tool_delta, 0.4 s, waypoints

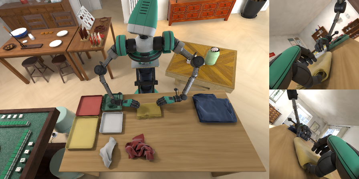R -79 1067 635, 73 67 -14, 66 -74 -12, 40, tips 15 19 125, 21 74 125, 4 74 125, -13 75 122, -28 77 109. L 133 1064 645, -73 67 -13, 66 74 11, 40, tips 15 -19 124, 21 -74 126, 4 -74 125, -13 -75 122, -27 -77 109. Base. Camera 1108, -7 79 61, 100 9 0

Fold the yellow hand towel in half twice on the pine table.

R502521520500500500499t500500500i500500500m500500500r500500500l500500500 L504483518500500500501t500500499i500500500m500500500r500500500l500500500 B500500500
